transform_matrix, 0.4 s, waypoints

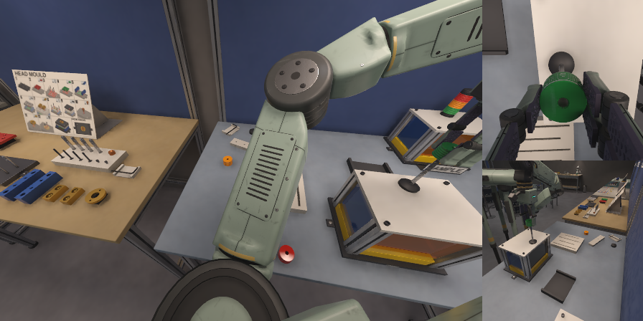R 357 -494 291, 0 1 -100, -88 47 1, 38. Base. Camera 235 -22 501, 69 -19 -70, -27 -96 0
matrix: -0.467 -0.884 -0.004 0.357 -0.884 0.467 0.006 -0.494 -0.003 0.007 -1.000 0.291; gripper: 0.038
base: 0.000 0.000 0.000

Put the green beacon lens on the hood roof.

matrix: -0.466 -0.885 -0.005 0.359 -0.885 0.466 0.006 -0.494 -0.003 0.007 -1.000 0.279; gripper: 0.026
